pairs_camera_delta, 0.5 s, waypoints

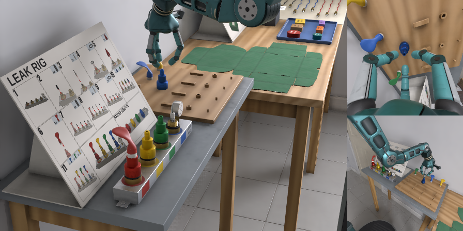R -34 -165 1537, 1 90 43, 39 39 -83, 35, tips 0 -26 152, 22 13 152, -23 13 152. Base. Camera 605, 0 -90 -43

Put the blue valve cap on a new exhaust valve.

position x=+0 y=+42 z=+25 rotation rx=+0.3 ry=-0.1 rz=+0.2 grip=+1 index index_x=+0 index_y=+0 index_z=+0 middle middle_x=+0 middle_y=+0 middle_z=+0 | base forward=+0 left=+0 turn_left=+0.0
